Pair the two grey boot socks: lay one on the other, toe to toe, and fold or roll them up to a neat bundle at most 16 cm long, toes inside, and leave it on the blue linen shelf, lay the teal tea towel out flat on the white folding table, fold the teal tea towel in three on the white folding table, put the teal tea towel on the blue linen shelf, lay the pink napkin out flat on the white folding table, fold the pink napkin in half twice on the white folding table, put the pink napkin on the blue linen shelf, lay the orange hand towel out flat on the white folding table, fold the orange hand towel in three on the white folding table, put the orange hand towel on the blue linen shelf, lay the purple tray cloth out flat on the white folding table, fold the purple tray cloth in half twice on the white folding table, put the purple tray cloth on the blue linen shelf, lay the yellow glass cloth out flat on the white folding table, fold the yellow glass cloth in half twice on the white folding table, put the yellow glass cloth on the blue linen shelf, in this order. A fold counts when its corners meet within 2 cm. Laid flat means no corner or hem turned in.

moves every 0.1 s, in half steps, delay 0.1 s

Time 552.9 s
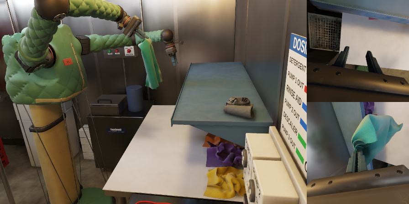C520 R489531599572568484434574515004e403482491 L534591697523597493471500404046e451549806

R522454437e468508473
R526456436
R526466436
R526474438
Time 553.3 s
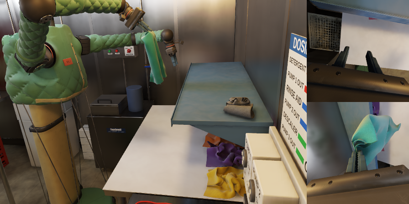C520 R495521586572568484434574515004e394483484 L534591697523597493471500404046e451549806

R529482441
R531486445e495516488
R538490440
R543490440
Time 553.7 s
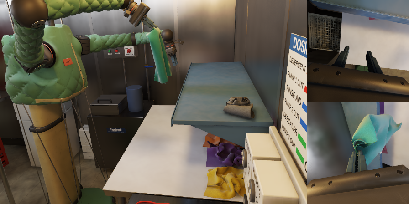C520 R502517573572568484434574515004e389487479 L534591697523597493471500404046e451549806

R552494436
R557494436500500497500e511520496
R557494436
R558494439
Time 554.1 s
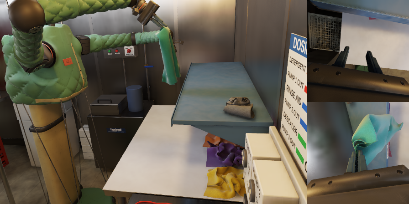C520 R514516560572567484434574515004e388491477 L534591697523597493471500404046e451549806

R558494441
R559494443e528514511
R562494443
R564494447
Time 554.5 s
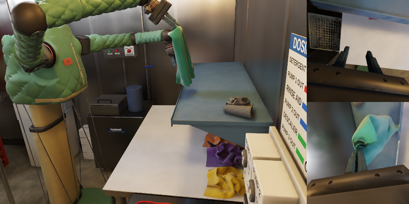C520 R528516547572567484434574515004e390494477 L534591697523597493471500404046e451549807

R564496450
R562496455e544508522
R562494458
R565492458
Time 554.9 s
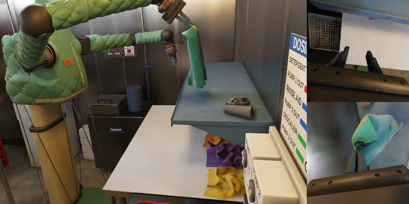C520 R543515537572567484434574515004e396496479 L534591697523597493471500404046e451549807

R568498461
R572500462
R578506458
R580508455e569518548
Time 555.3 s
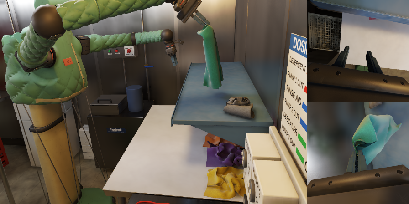C520 R559515528572567484434574515004e404498484 L534591697523597493471500404046e451549807

R578510458
R572506462
R561502468
R548500475
